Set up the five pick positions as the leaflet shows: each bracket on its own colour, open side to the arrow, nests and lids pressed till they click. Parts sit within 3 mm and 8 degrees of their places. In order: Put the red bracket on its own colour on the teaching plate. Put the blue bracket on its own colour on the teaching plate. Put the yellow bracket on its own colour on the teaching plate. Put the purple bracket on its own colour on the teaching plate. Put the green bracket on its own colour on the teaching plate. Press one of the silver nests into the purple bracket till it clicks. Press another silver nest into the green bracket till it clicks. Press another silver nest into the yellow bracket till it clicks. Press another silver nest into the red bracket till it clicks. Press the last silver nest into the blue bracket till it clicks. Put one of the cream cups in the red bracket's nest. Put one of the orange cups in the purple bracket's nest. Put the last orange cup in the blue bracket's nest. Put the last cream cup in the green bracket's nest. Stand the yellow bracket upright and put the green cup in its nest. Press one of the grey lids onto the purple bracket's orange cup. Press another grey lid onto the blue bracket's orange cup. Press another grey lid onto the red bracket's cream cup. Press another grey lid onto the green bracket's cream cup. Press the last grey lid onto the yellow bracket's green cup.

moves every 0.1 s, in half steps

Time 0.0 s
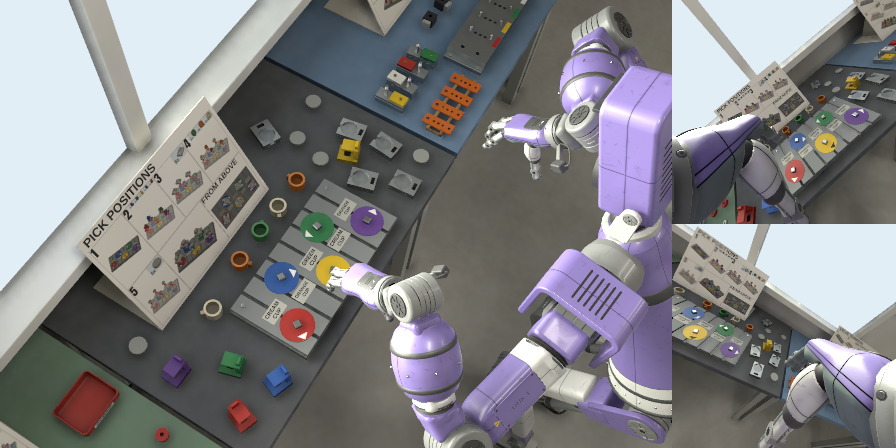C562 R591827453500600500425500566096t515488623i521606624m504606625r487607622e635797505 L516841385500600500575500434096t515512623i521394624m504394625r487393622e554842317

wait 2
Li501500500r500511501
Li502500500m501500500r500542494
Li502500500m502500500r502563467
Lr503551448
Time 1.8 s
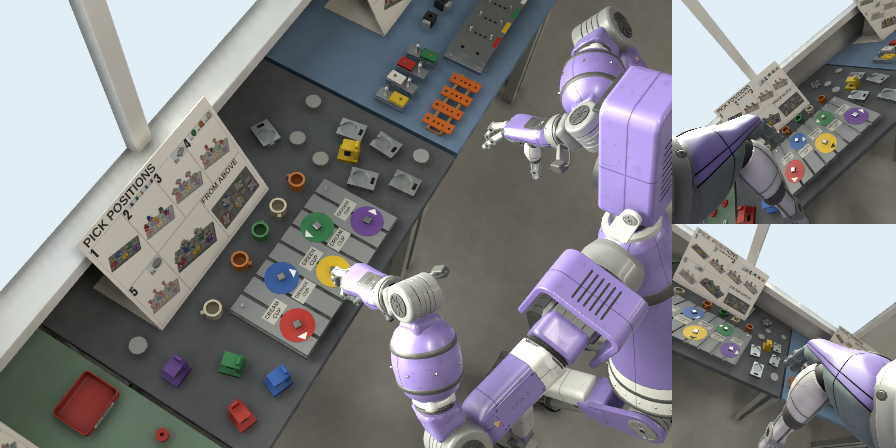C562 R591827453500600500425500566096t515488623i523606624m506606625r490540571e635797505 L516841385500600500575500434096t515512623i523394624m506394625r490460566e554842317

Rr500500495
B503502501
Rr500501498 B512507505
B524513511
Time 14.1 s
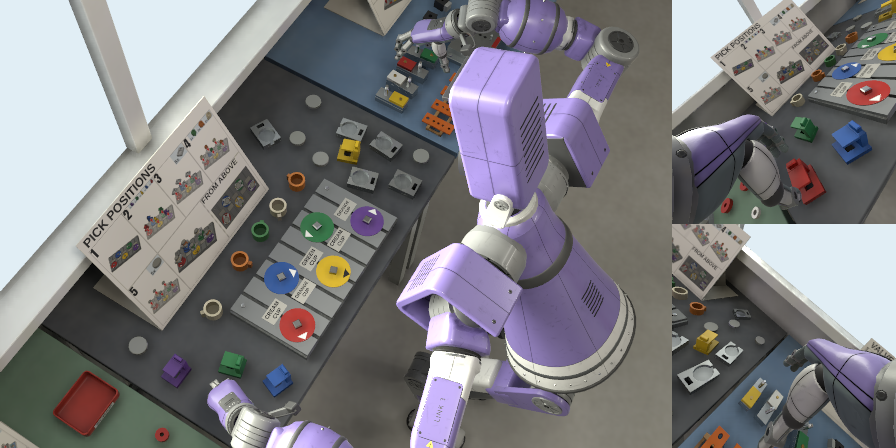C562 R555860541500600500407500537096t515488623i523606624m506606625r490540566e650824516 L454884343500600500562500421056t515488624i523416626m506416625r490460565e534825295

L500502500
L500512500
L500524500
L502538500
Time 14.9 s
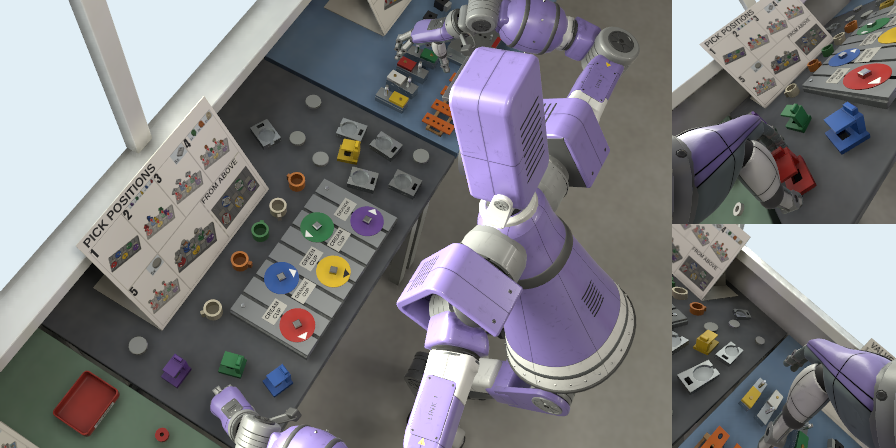C562 R555860541500600500407500537096t515488623i523606624m506606625r490540566e650824516 L454897343500600500562500422060t515491624i523415626m506415625r490460566e531825296

L498526500
L502516500
L502510500
hold
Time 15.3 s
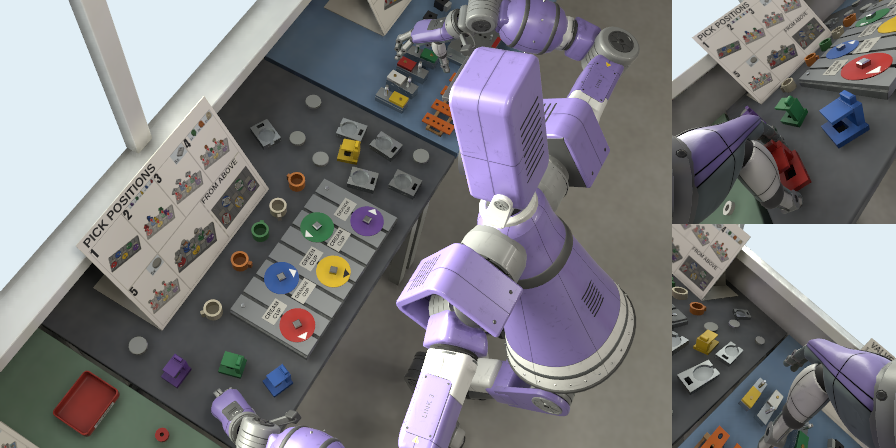C562 R555860541500600500407500537096t515488623i523606624m506606625r490540566e650824516 L454901343500600500562500422060t515491624i523415626m506415625r490460566e529825297

hold
hold
L500502500t500495500i500505500m501505500
hold
Lt500495500i500505500m500505500
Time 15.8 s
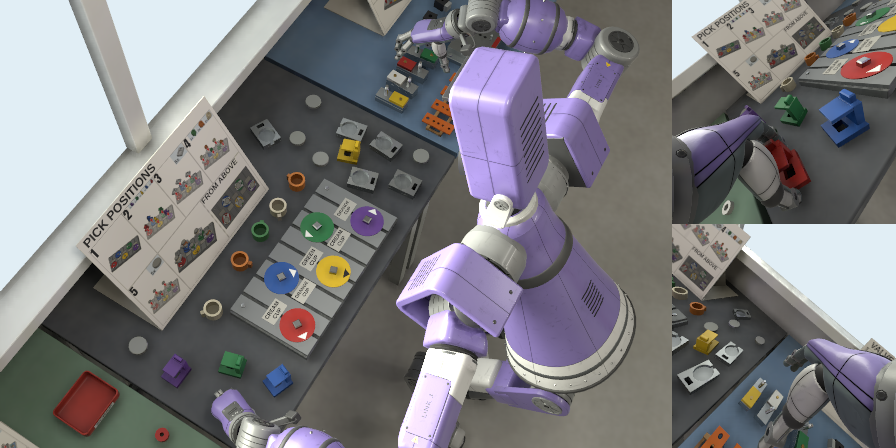C562 R555860541500600500407500537096t515488623i523606624m506606625r490540566e650824516 L454902343500600500562500422052t515487624i523420626m507420625r490460566e529825297

Lt500496500i500505500m500505500
Lt500496500i500505500m500505500
Lt500496500i500505500m500505500
Lt500495499i500503499m500503499
Lt501481497i499508499m500508498r500500498
Lt502469492i499514497m499513495r500500497
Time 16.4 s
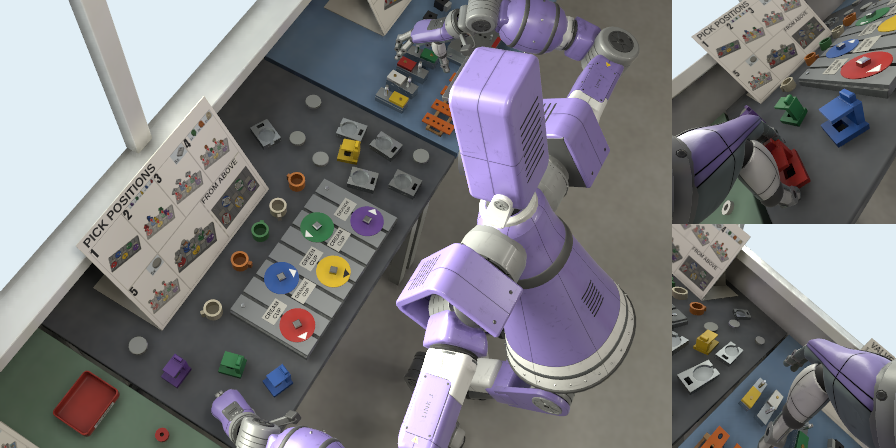C562 R555860541500600500407500537096t515488623i523606624m506606625r490540566e650824516 L454902343500600500562500422045t515484624i523424625m507424625r490460565e529825297

Lt503466491i499516497m499515495r500500497
Lt503465490i499519496m499518494r500500497
Lr500500497
L500498500r500500497
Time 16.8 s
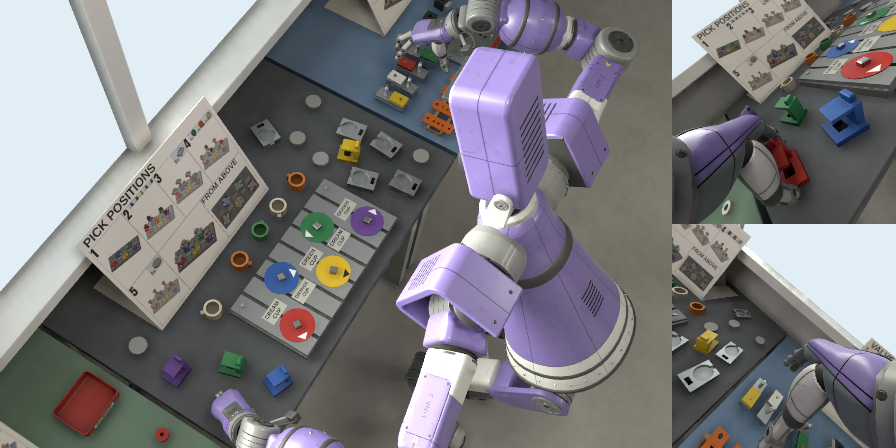C562 R555860541500600500407500537096t515488623i523606624m506606625r490540566e650824516 L454902343500600500562500422044t515483624i524425625m506424625r490460561e529825297

L500488500i498518496r500500497
L500474500
L500456500r500499497
L502444504
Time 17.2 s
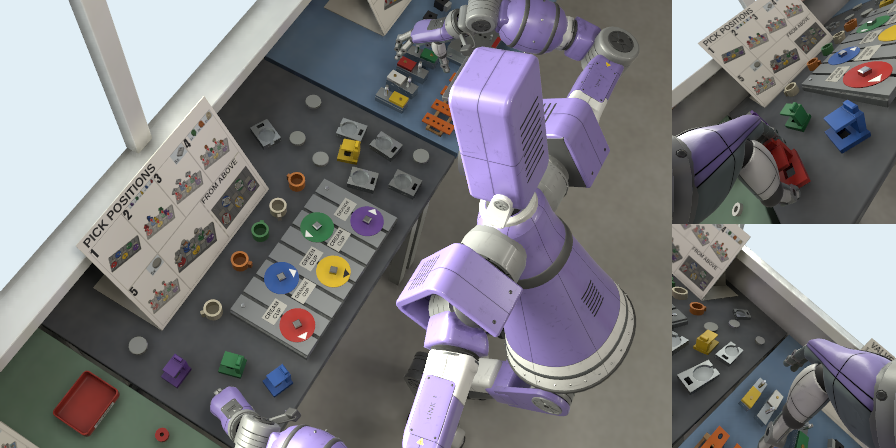C562 R555860541500600500407500537096t515488623i523606624m506606625r490540566e650824516 L454895343500600500562500422044t515483624i524425625m506424625r490459558e531826296

L509430518500502500500
L522428535500504500500m500517495r500499499e518492493
L539446564500508500500e510486495
L553468589500510498500
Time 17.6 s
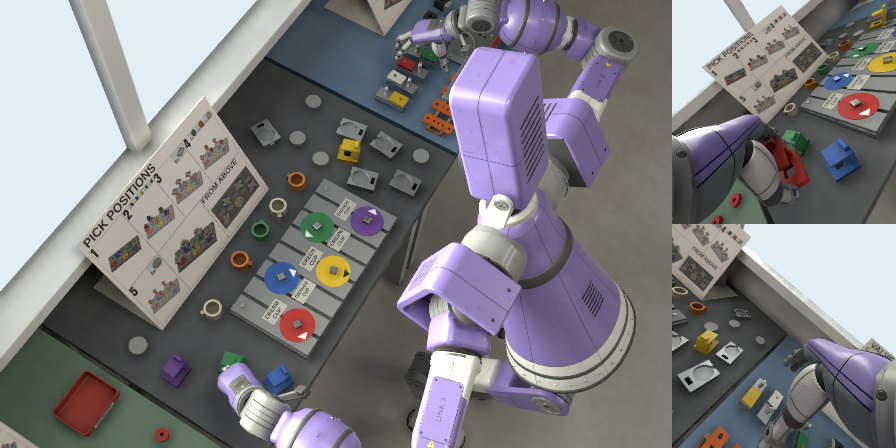C562 R555860541500600500407500537096t515488623i523606624m506606625r490540566e650824516 L460882354500600500559500419044t515483624i524425625m507424625r490458556e534824295

L557482603500510498500
L555486603500510500500
L557490601502512500500
L561494603502512500500
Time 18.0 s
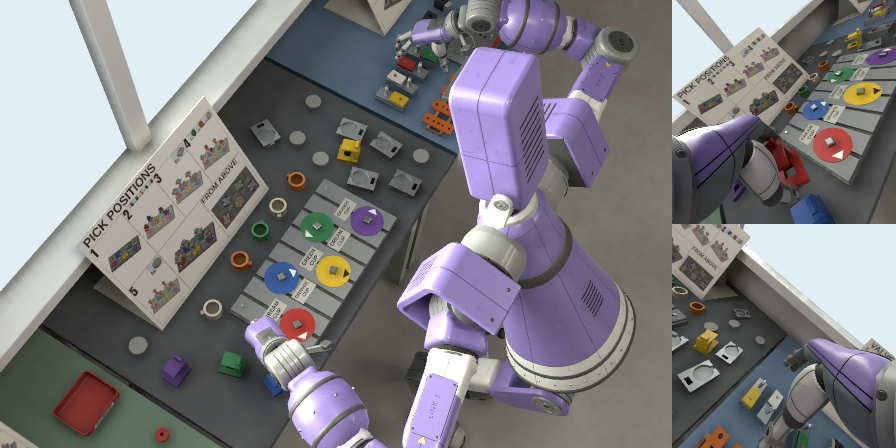C562 R555860541500600501407500537096t515488623i523606624m506606625r490540566e650824516 L472880375500600500552500415044t515483624i524425625m507424625r490458556e530823296

L557508603502512500500
L551522601502512500500
L533538566
L513548527500502498500
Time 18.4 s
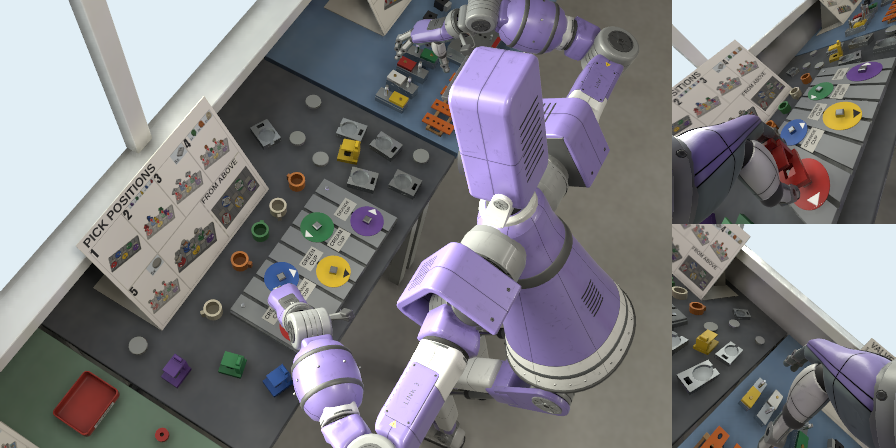C562 R555860541500600500407500537096t515488623i523606624m506606625r490540566e650824516 L481886393500600500547500412044t515483624i524425625m507424625r490458556e517819302

L504540506t505465490r500499499
L502526500
L500514498
L498506500
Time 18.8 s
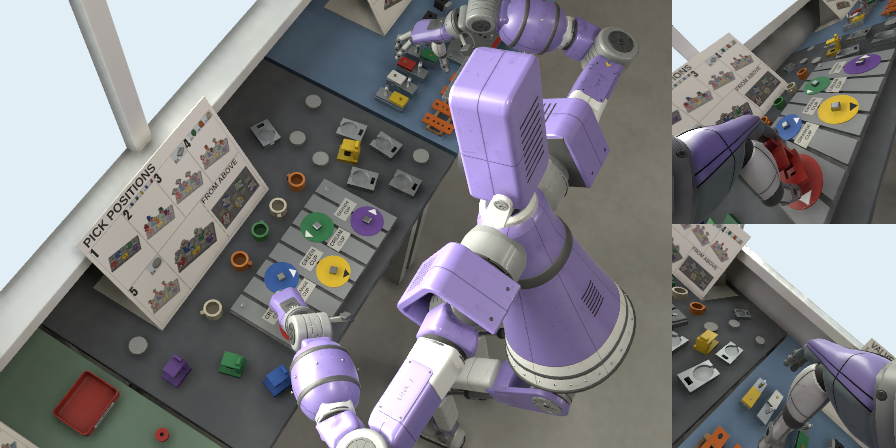C562 R555860541500600500407500537096t515488623i523606624m506606625r490540566e650824516 L481891393500600500547500412044t516484624i524425625m507425625r490457555e514819304

L500502500
hold
L500500500
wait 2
L500500498502504500500
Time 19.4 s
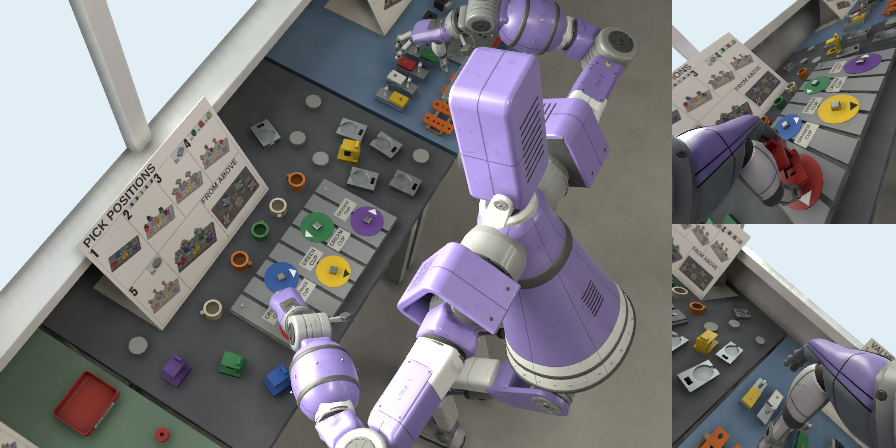C562 R555860541500600500407500537096t515488623i523606624m506606625r490540566e650824516 L481891393500600500547500411044t516484624i524425625m507425625r490457555e513819304

L502500498504504498500
L502504498
L500508500500502498500
L500510500t502465490
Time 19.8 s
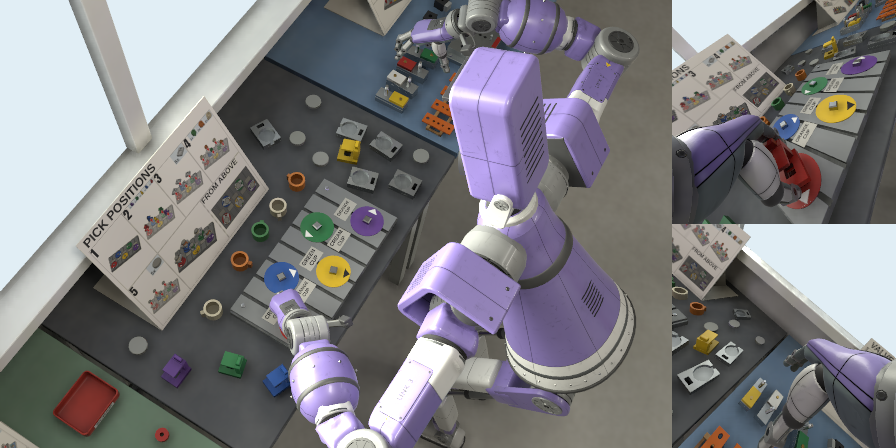C562 R555860541500600500407500537096t515488623i523606624m506606625r490540566e650824516 L481892393502600502545501411044t516484624i524425625m507425625r490457555e514819304

L500510498
L502508498
L502510500
L502510500
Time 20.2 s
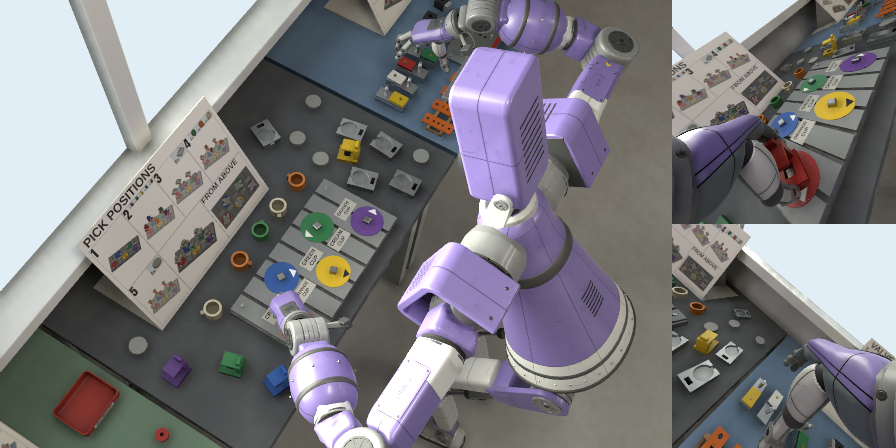C562 R555860541500600500407500537096t515488623i523606624m506606625r490540566e650824516 L481894393502600502545501411044t515483624i524425625m507425625r490457555e513819304

L502510500
hold
hold
hold
L500498500t501482497i499509499m499509498
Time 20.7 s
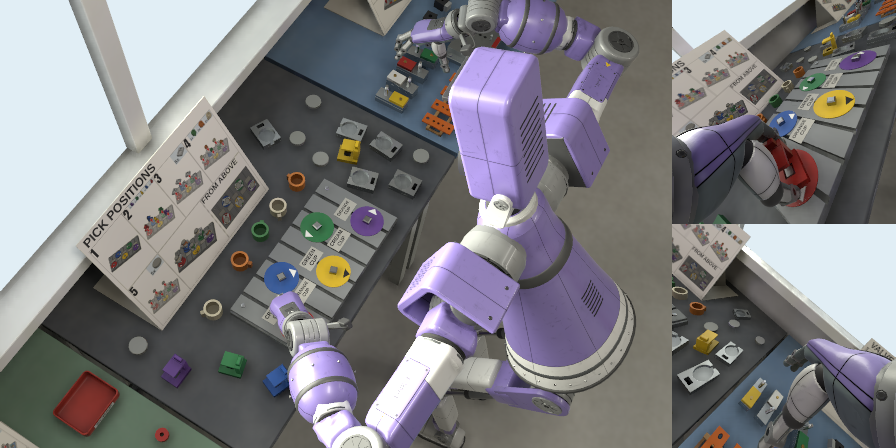C562 R555860541500600500407500537096t515488623i523606624m506606625r490540566e650824516 L481895393502600501545500411044t515483624i524425625m507424625r490457555e513819304

L500496500t501500500i500501500m500501500
L500494498t500501500i500499500m500499500
Lt500501500i500499500m500499500
L500496500t500501500i500498500m500498500
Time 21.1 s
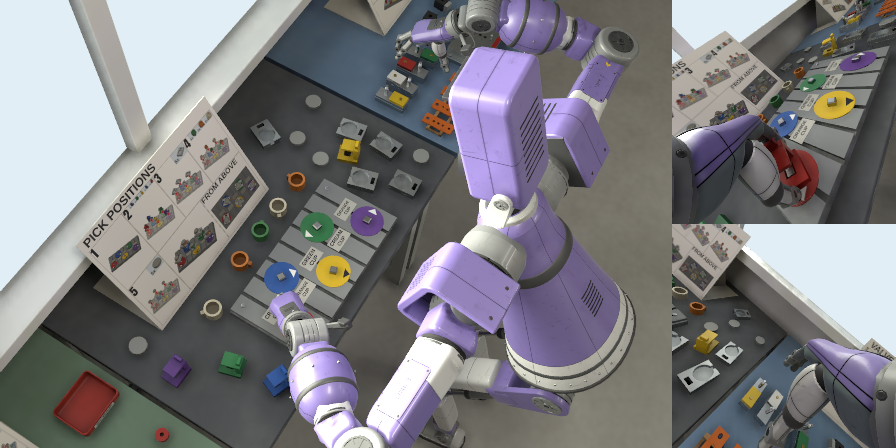C562 R555860541500600500407500537096t515488623i523606624m506606625r490540566e650824516 L481895392502600502545501411048t516486624i524422626m507422626r490457555e513819304

L500494500t500502500i500498500m500498500
L500484500t500508500i500492500m500492500r500502504
L500474500r500503506
L498460502t499505500r500502508
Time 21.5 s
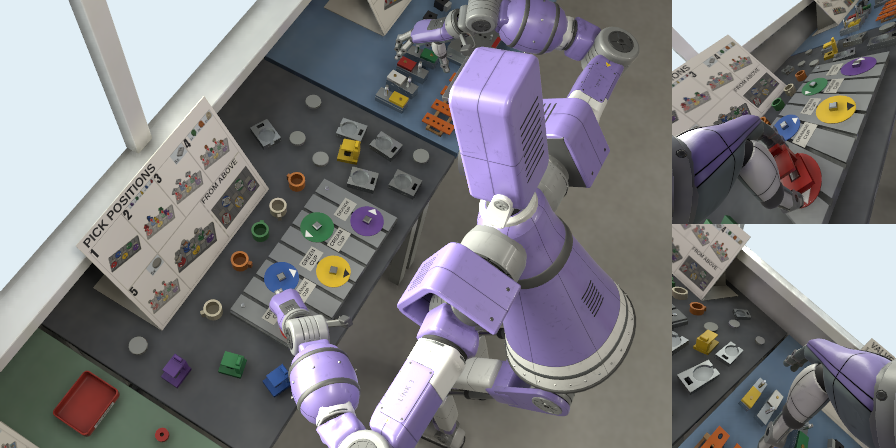C562 R555860541500600500407500537096t515488623i523606624m506606625r490540566e650824516 L481890392502600502545501411062t516493625i524415626m507415626r490459560e514819303

L498448500
L497436488500498500500r500500504
L492432470500496500500t500499500
L483456439500490502500r500500502
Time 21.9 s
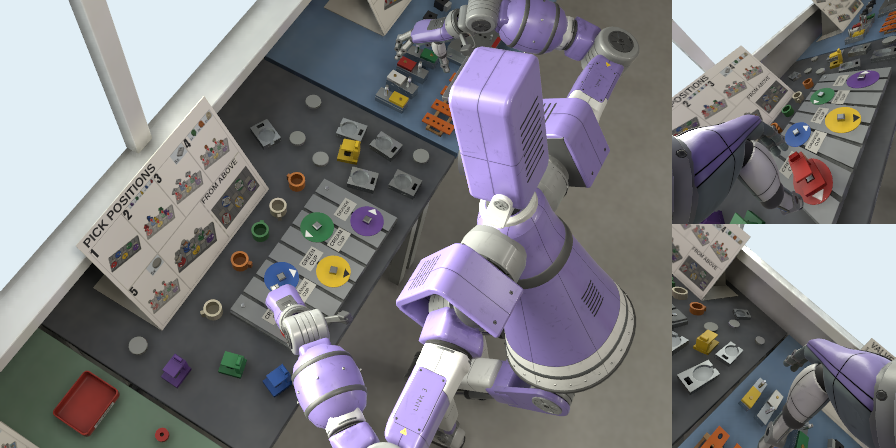C562 R555860541500600500407500537096t515488623i523606624m506606625r490540566e650824516 L480877388501600502547501412063t515493625i524414626m507414626r490460565e521821300

L473486412498486502500e574524472
L467508400498484500500e573522476
L469518400498484500500e565518483
L474524417498486502500
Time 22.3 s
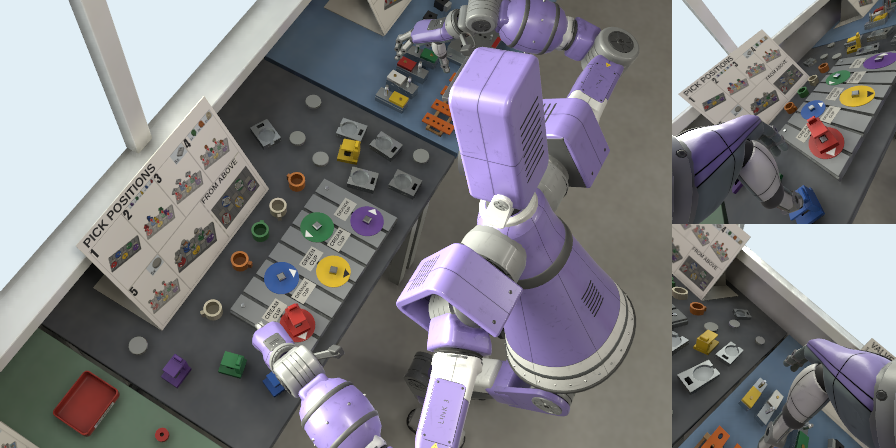C562 R555860541500600500407500537096t515488623i523606624m506606625r490540566e650824516 L474879368500600501557501418063t515492625i524414626m507414626r490459566e536826294

L481526437498488502500
L488526463
L495520486
L500514500
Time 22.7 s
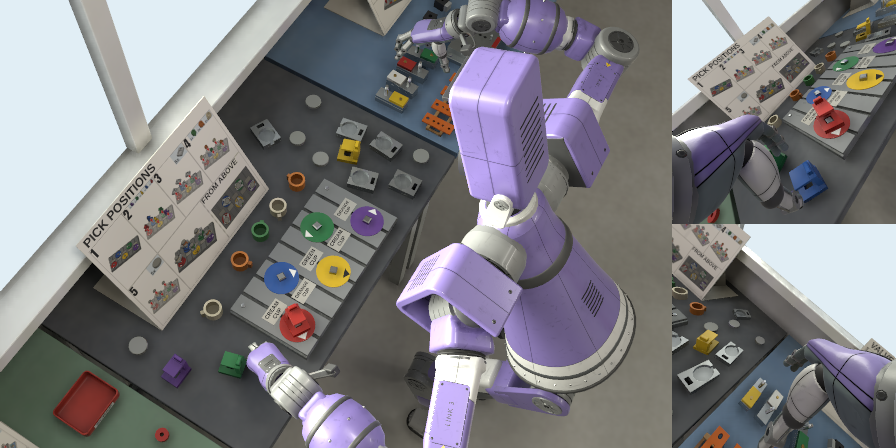C562 R555860541500600500407500537096t515488623i523606624m506606625r490540566e650824516 L472884361500600501560501420063t515492625i524414626m507414626r490459566e541828294

L500508502
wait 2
L500500500
hold
L500502500t500498500i500502500m499503500
L500512500498498500500t500496500i500504500m499505500
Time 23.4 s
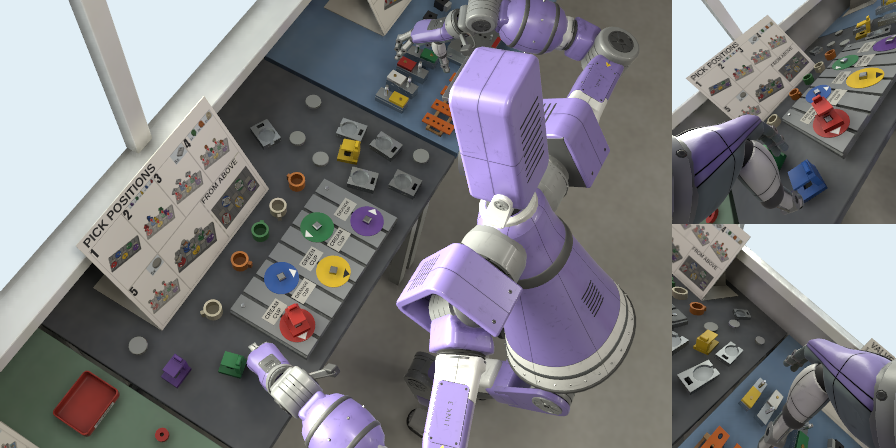C562 R555860541500600500407500537096t515488623i523606624m506606625r490540566e650824516 L472884361500600500560500420062t515492625i524414626m507415626r490459566e541828294

L502524500t500496500
L502538500i500501500m500502500
L500546500t501487499i499506500m500506499r500500498
L500548500t500498500i500501500m500502500r500501500
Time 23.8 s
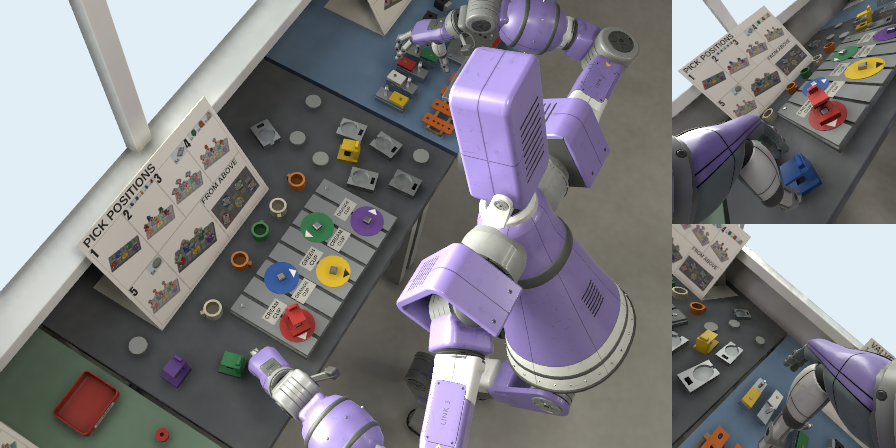C562 R555860541500600500407500537096t515488623i523606624m506606625r490540566e650824516 L472892361500600499560500420052t515486624i524418626m506420625r490459566e540828294

L500548500t500501500i500501500m500499500e484494503
L500540498r500500501
L500530498
L500518500
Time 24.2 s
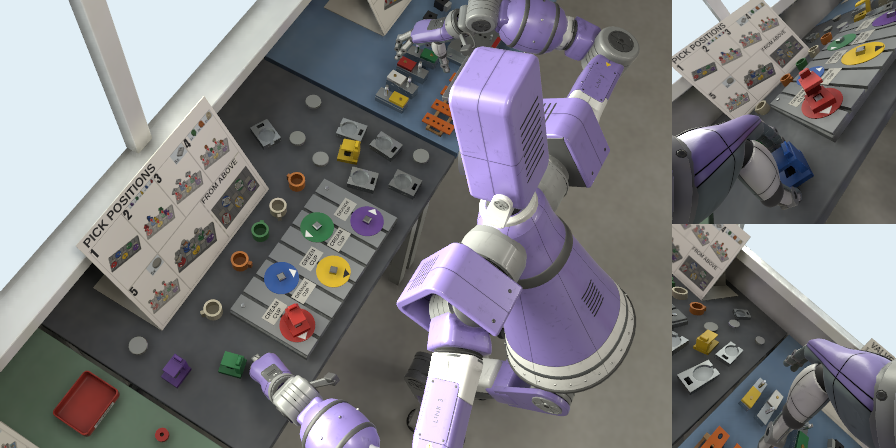C562 R555860541500600500407500537096t515488623i523606624m506606625r490540566e650824516 L472900361500600499560500420052t515487624i524419626m506419625r490460566e537827294

L500510502
L500504500
L500502500
hold
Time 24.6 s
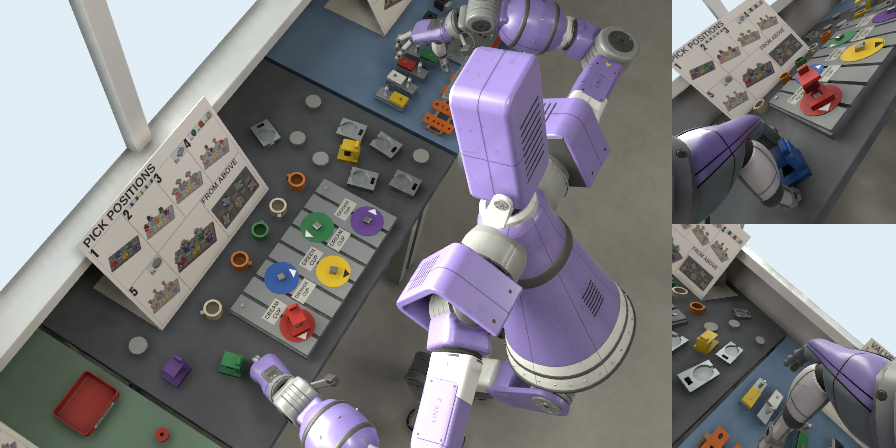C562 R555860541500600500407500537096t515488623i523606624m506606625r490540566e650824516 L472902361500600499560500420053t515487624i524419626m506419625r490460566e536828295

hold
Lt500496500i500503500m500503500
L500502500t500494500i500505500m500505500
Li500505500m500505500
Lt500495500i500506500m500505500
Lt500496500i500506500m500505500
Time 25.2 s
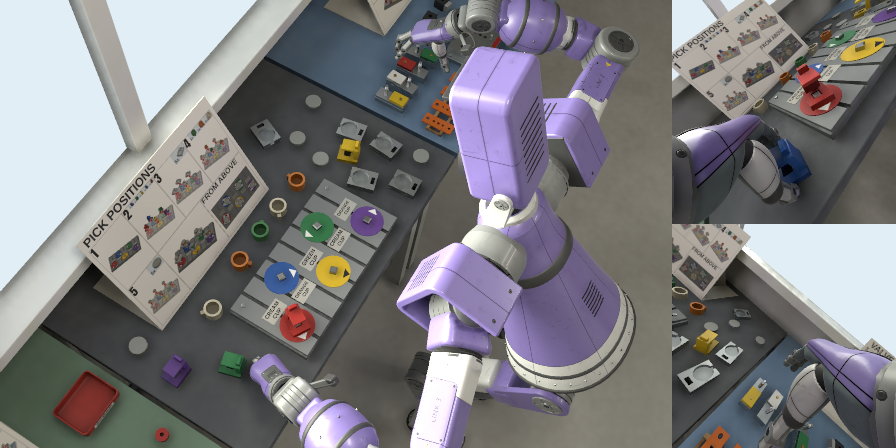C562 R555860541500600500407500537096t515488623i523606624m506606625r490540566e650824516 L472902361500600500560500420040t515481625i524426626m506426626r490460566e536828295

Lt500496500i500506500m500505500
Lt500499500i500502500m500501500
Lt501486497i499507498m500505498r500500499
Lt502473493i498513497m500511496r500500497
Lt503465488i498518495m500516494
Lr500500497
Lt503466489i498519495m499517495r500500497
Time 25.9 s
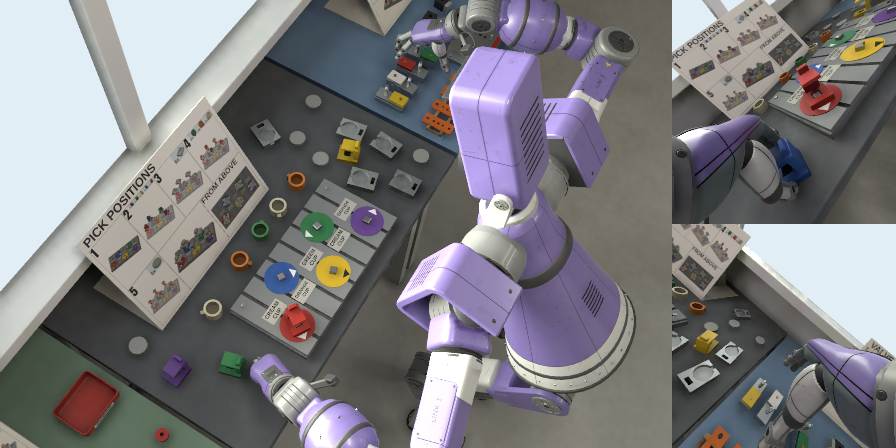C562 R555860541500600500407500537096t515488623i523606624m506606625r490540566e650824516 L472902361500600500560500420036t515478624i524428626m507427625r490460563e536828295

Lm499517494
Lr500500497e510518501
Le522542503
Lt504466488r500499497e526550505
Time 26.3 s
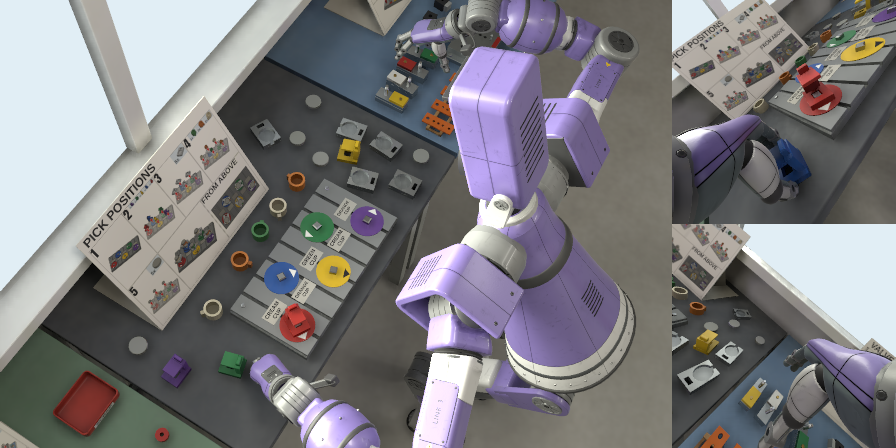C562 R555860541500600500407500537096t515488623i523606624m506606625r490540566e650824516 L472902361500600499560500420036t515479624i523428626m506428625r490460559e538832295

Le528556509
Le527562515
L500500500r500499498e527564519
Le525564523
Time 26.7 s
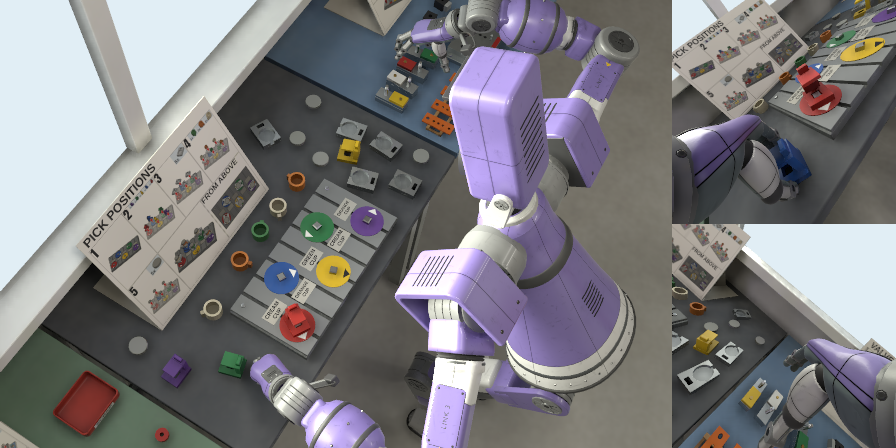C562 R555860541500600500407500537096t515488623i523606624m506606625r490540566e650824516 L472902361500600500560500420036t515479624i523428626m506428625r490458557e544844298

Le523566529
Le520568535
Le518564539
Le516562543
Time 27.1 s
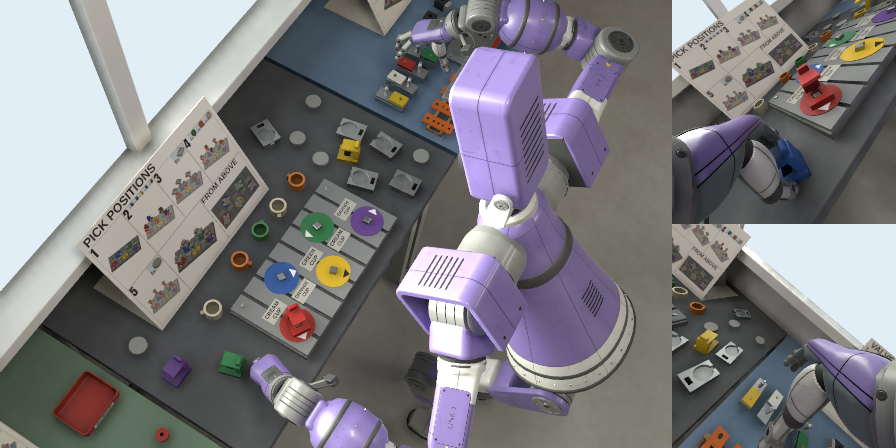C562 R555860541500600500407500537096t515488623i523606624m506606625r490540566e650824516 L472902361500600500560500420036t515479624i523428626m506428625r490458556e549858305

L500492500e508544532
L500480500e499516512
L500464500
L502448500
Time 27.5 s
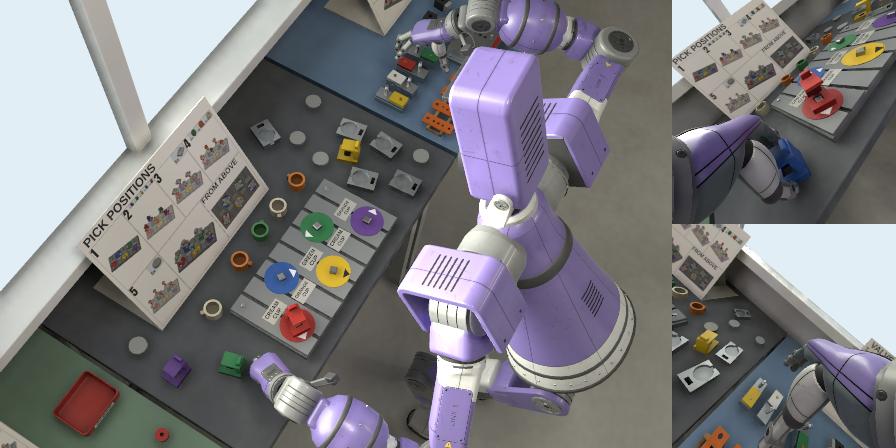C562 R555860541500600500407500537096t515488623i523606624m506606625r490540566e650824516 L472898361500600500560500420036t515479624i523428626m506428625r490458556e549863309

L502432500
L500416502500504498500
L497422514500524498500
L498442532500550500500
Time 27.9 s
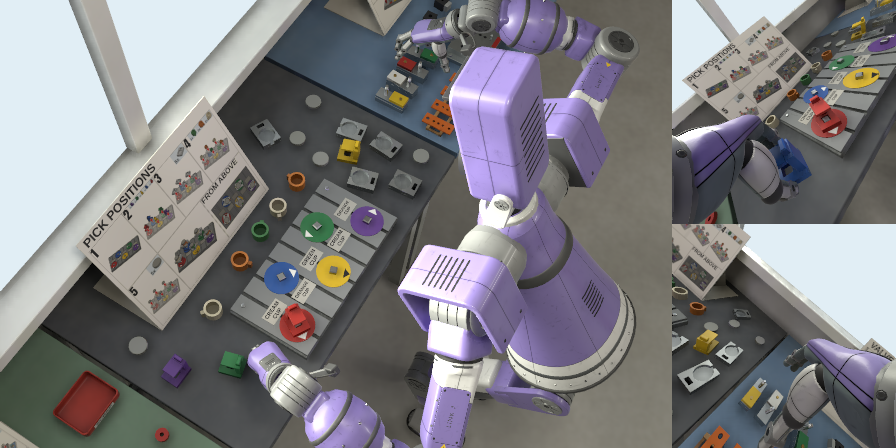C562 R555860541500600500407500537096t515488623i523606624m506606625r490540566e650824516 L472882362500600499554499416036t515479624i523428626m506428625r490458556e543858306

L502466542500568500500
L504478546500574498500
L501486548500576498500
L500492548502576500500
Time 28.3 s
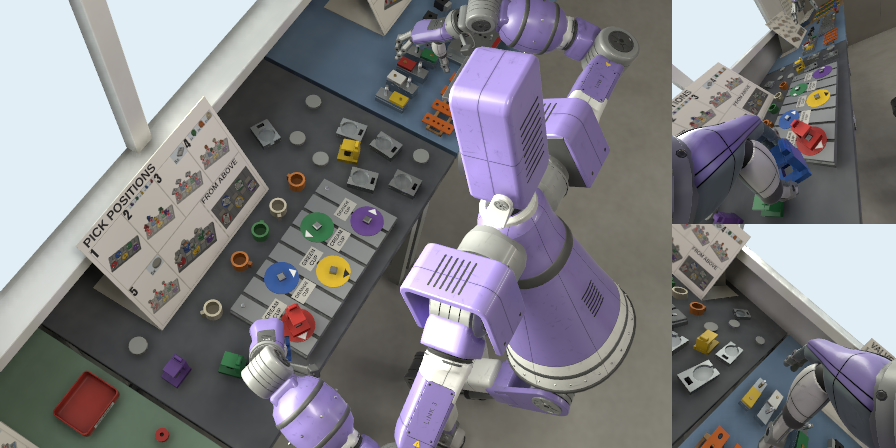C562 R555860541500600501407500537096t515488623i523606624m506606625r490540566e650824516 L472877372500600499505499400036t515479624i523428626m506428625r490458556e526847305

L500494544502568500500e423444516
L500496536502558498500e433450521
L500498532500554498500e440468529
L500498530500556500500e445512549
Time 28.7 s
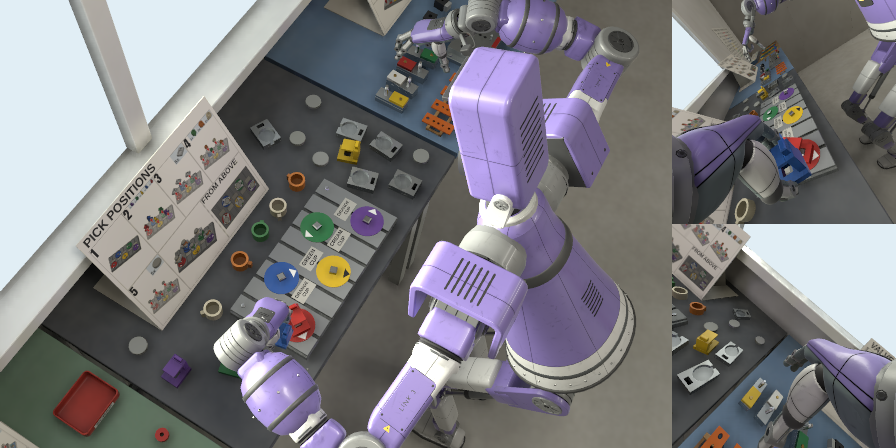C562 R555860541500600501407500537096t515488623i523606624m506606625r490540566e650824516 L473876380501600499459499409036t515479624i523428626m506428625r490458556e511837310

L500498536502560500500e446544567
L500498542502564500500e444548579
L502496544500568500500e442524581
L503496548500574500500e440502581
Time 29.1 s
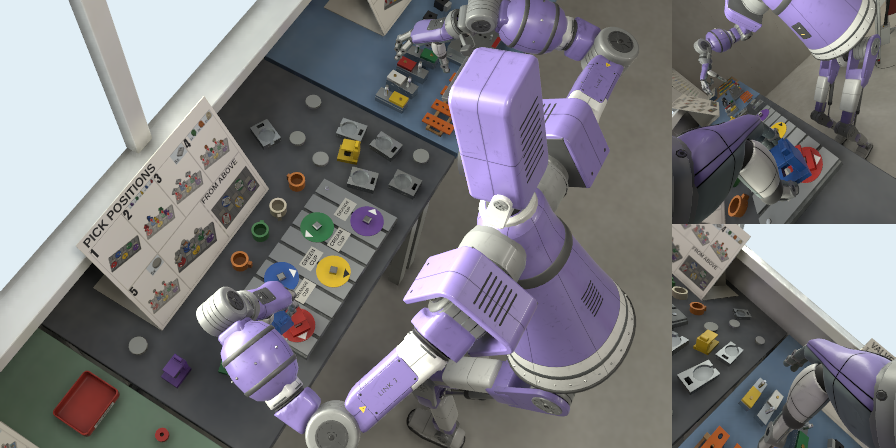C562 R555860541500600501407500537096t515488623i523606624m506606625r490540566e650824516 L473876388501600500421500438036t515479624i523428626m506428625r490458556e499845325

L501496548500574500500e444486577
L501496548500574500500e448480577
L501494548500574502500e452466574
L501494548500574502500e454448570
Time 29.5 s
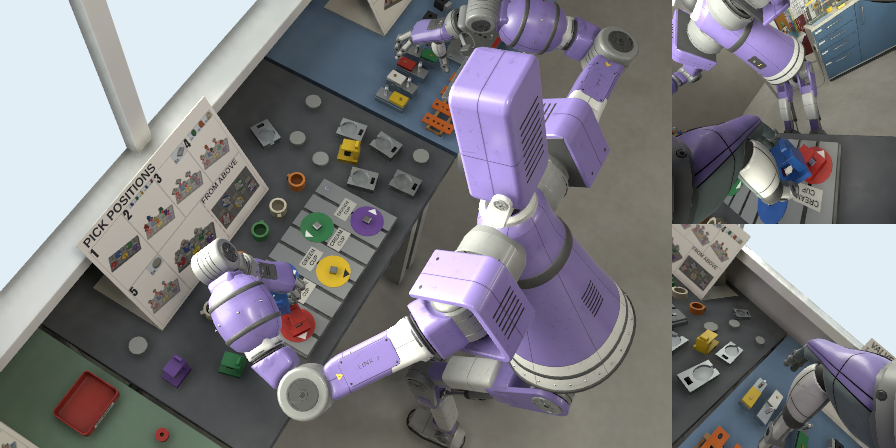C562 R555860541500600501407500537096t515488623i523606624m506606625r490540566e650824516 L473875399500600500401500489036t515479624i523428626m506428625r490458556e488840342

L501494548500574500500e456432570
L501496548500574500500e462428572
L502500546500574500500e472434573
L504504544500574500500e480444575
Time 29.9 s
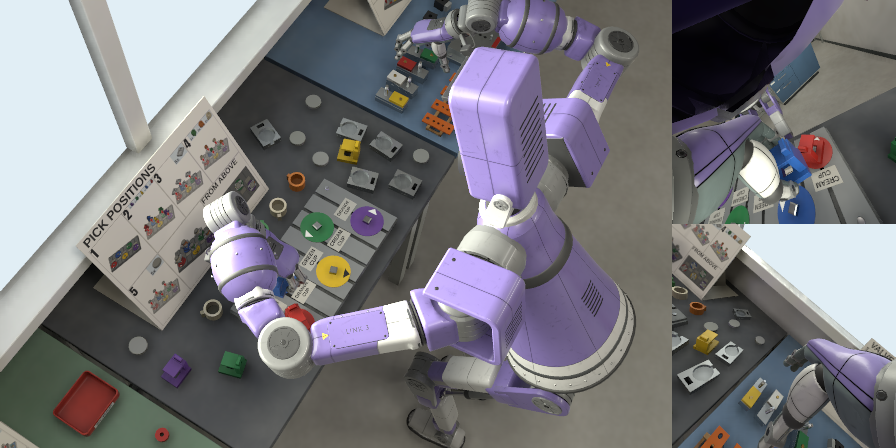C562 R555860541500600501407500537096t515488623i523606624m506606625r490540566e650824516 L473875409500600500410500543036t515479624i523428626m506428625r490458556e480826357

L504506546500574500500e488454573
L504516544500570500500e494466570
L504534538500562500500e499474562
L503550528500544500500e501484548
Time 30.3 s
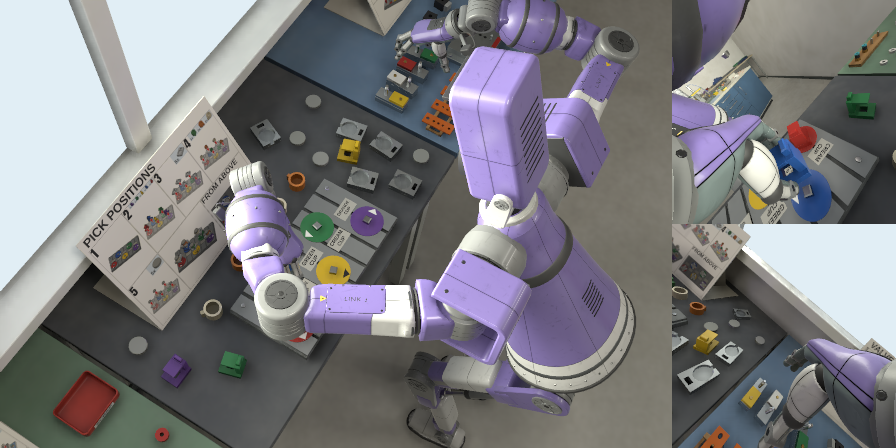C562 R555860541500600501407500537096t515488623i523606624m506606625r490540566e650824516 L474879418500600499443501582036t515479624i523428626m506428625r490458556e478818373

L501554514502520500500e500488534
L500548504t502466488r500499500e501494518
L500534500e502502508
L500522500500500502500
